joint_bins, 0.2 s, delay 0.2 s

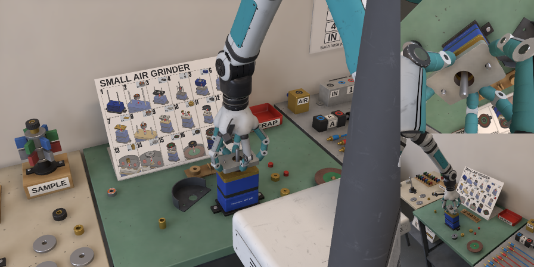R joints -4 32 116 0 32 4, 530 30 148, 0 0 -100, 100 -2 0, 48, tips 0 -38 146, 51 -16 146, 10 27 143, -10 27 143, -54 -17 146. Torso joints 830. Base. Camera -272 417 775, 80 -29 -53, -37 -93 -5

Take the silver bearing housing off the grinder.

128 119 128 128 136 128 52 128 128 128 128 128 128 130 127 128 126 128 129 128 128 128 128 128 128 128
